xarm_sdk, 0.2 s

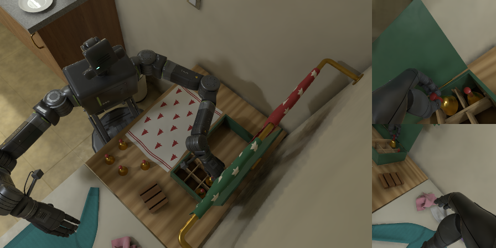R 520 -381 1062, 0 0 -100, 85 52 0, 96, tips 15 -12 123, 21 106 124, 4 106 125, -13 107 122, -28 104 102. L 678 210 907, 16 5 -99, -95 -26 -17, 4, tips 15 -35 124, 23 -54 125, 6 -56 125, -10 -43 56, -22 -42 51. Base. Camera 784 -97 2052, -32 28 -91, 54 84 7
right.set_servo_cartesian([520.0, -380.9, 1062.4, -180.0, 0.0, 121.3])
right.set_gripper_position(850)
right.move_thumb(15.0, -12.0, 123.1)
right.move_index(21.1, 105.7, 124.2)
right.move_middle(4.0, 106.3, 125.3)
right.move_ring(-12.5, 106.8, 121.6)
right.move_little(-28.2, 104.4, 102.2)
left.set_servo_cartesian([678.0, 210.1, 907.1, -170.2, 0.3, -74.5])
left.set_gripper_position(38)
left.move_thumb(14.7, -35.3, 123.8)
left.move_index(23.4, -53.6, 125.2)
left.move_middle(6.2, -55.6, 125.1)
left.move_ring(-10.2, -42.8, 56.0)
left.move_little(-21.9, -41.6, 50.7)
base.move(0.0, 0.0, 0.0)

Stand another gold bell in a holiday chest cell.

right.set_servo_cartesian([520.0, -380.9, 1062.3, -180.1, 0.0, 121.3])
right.move_thumb(14.9, -11.9, 123.1)
right.move_index(21.1, 105.6, 124.3)
right.move_middle(3.9, 106.2, 125.3)
right.move_ring(-12.6, 106.7, 121.6)
right.move_little(-28.2, 104.3, 102.2)
left.set_servo_cartesian([677.8, 210.1, 901.1, -170.2, 0.2, -74.5])
left.set_gripper_position(0)
left.move_thumb(14.4, -46.4, 120.0)
left.move_index(22.3, -48.6, 123.4)
left.move_middle(5.8, -50.0, 122.8)
left.move_ring(-10.6, -42.3, 55.6)
left.move_little(-21.5, -41.5, 50.7)
